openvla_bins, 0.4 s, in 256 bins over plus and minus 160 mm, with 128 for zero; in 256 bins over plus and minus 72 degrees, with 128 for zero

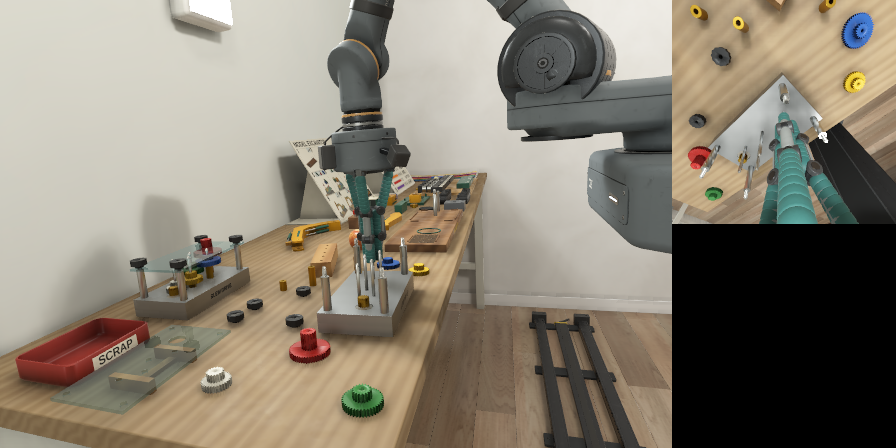R 59 49 723, 8 98 19, 31 -20 93, 4. Base. Camera 1062, -8 -98 -19

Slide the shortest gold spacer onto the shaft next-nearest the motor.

128 128 128 128 128 128 28 128 128 128
